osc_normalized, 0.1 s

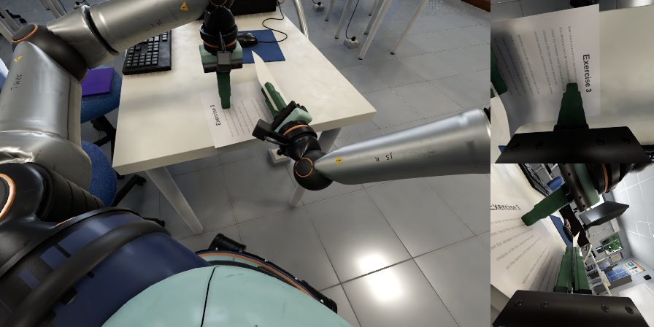R 471 183 802, 70 71 0, 41 -40 82, 2. L 433 279 753, 0 1 -100, -70 72 1, 0. Camera 102 34 1084, 49 27 -83, 49 -87 0

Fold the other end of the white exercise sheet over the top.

[-0.025, 0.024, -0.028, -0.062, -0.064, -0.001, 1.00, 0.000, 0.000, 0.000, 0.000, 0.000, 0.000, 0.99]
